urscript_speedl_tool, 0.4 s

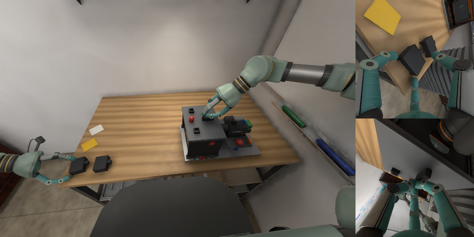R 118 370 388, -63 77 -6, 10 0 -99, 0, tips 0 -4 146, 2 5 144, -7 3 146. L -452 525 238, 79 57 23, 55 -82 15, 80, tips 0 48 147, 42 -24 147, -41 -24 147. Base. Head -6 46. Camera 1342, 0 72 70, 100 0 0

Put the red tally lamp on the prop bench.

speedl(in_tool([0.000, 0.000, 0.000, 0.00, 0.00, 0.00]), a=5) # right
rq_move(156) # right
set_thumb([0.000, 0.000, 0.000]) # right
set_index([0.000, 0.000, 0.000]) # right
set_middle([0.000, 0.000, 0.000]) # right
speedl(in_tool([0.000, 0.014, -0.050, 0.00, 0.00, 0.00]), a=5) # left
rq_move(110) # left
set_thumb([0.000, 0.000, 0.000]) # left
set_index([0.000, 0.000, 0.000]) # left
set_middle([0.000, 0.000, 0.000]) # left
set_base([0.000, 0.000, 0.000])
set_head([0.00, 0.00])
